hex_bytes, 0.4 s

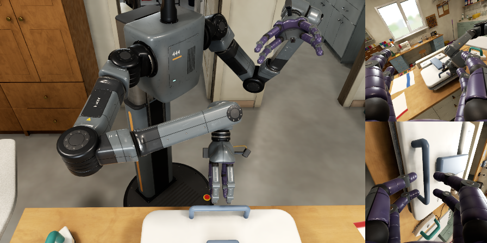R 123 782 520, 0 77 -64, 1 -64 -77, 35, tips 22 -28 175, 22 25 174, -22 25 174, -22 -26 174. L 326 420 806, -31 12 -94, -87 35 34, 151, tips 22 88 176, 22 -88 176, -22 -88 176, -22 88 176. Camera 990, 0 66 75, 100 0 0

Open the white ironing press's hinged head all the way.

7EC800A31800800800E428008887E280074C7D180074E7D28008B27D1800800800800800800000800800800800800800800800800800800800
